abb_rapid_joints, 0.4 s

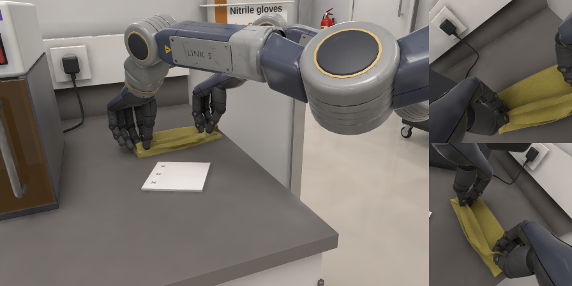R joints -43 58 37 59 -37 -69 17, 657 34 22, 5 11 -99, 100 -8 4, 0, tips 17 45 122, 23 59 127, 4 55 125, -13 51 122, -28 52 110. L joints 12 75 -51 29 60 -58 -18, 747 150 22, 0 -1 -100, -90 44 0, 0, tips 16 -39 125, 22 -54 127, 5 -52 126, -13 -50 122, -28 -52 110. Torso joints 525. Camera 333 671 277, 41 -83 -38, -91 -42 -4
T_ROB_R: MoveAbsJ [-42.9,58.3,37.3,59.1,-36.9,-68.6,16.7], vmax, fine, tool0;
T_ROB_R: g_MoveTo 0.0;
T_ROB_R: Set_thumb [16.9,45.5,121.7];
T_ROB_R: Set_index [23.1,59.5,126.7];
T_ROB_R: Set_middle [3.6,55.2,125.2];
T_ROB_R: Set_ring [-12.8,50.7,121.9];
T_ROB_R: Set_little [-28.4,52.4,109.6];
T_ROB_L: MoveAbsJ [11.7,75.3,-51.4,28.9,60.4,-58.2,-18.3], vmax, fine, tool0;
T_ROB_L: g_MoveTo 0.0;
T_ROB_L: Set_thumb [15.6,-38.7,124.6];
T_ROB_L: Set_index [21.7,-54.3,126.8];
T_ROB_L: Set_middle [5.4,-51.8,126.5];
T_ROB_L: Set_ring [-12.7,-50.3,122.1];
T_ROB_L: Set_little [-28.2,-51.9,109.6];
Set_torso [524.6];

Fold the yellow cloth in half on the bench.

T_ROB_R: MoveAbsJ [-42.9,58.3,37.3,59.0,-36.9,-68.6,16.7], vmax, fine, tool0;
T_ROB_R: g_MoveTo 42.2;
T_ROB_R: Set_thumb [14.9,18.8,124.2];
T_ROB_R: Set_index [20.4,76.4,124.6];
T_ROB_R: Set_middle [4.1,76.2,124.8];
T_ROB_R: Set_ring [-12.1,76.1,120.5];
T_ROB_R: Set_little [-27.4,74.4,109.6];
T_ROB_L: MoveAbsJ [11.7,75.3,-51.4,28.7,60.4,-58.1,-18.4], vmax, fine, tool0;
T_ROB_L: g_MoveTo 44.4;
T_ROB_L: Set_thumb [14.8,-17.6,123.5];
T_ROB_L: Set_index [20.2,-78.1,123.4];
T_ROB_L: Set_middle [4.0,-77.7,124.2];
T_ROB_L: Set_ring [-12.3,-72.8,121.2];
T_ROB_L: Set_little [-28.2,-72.9,109.6];
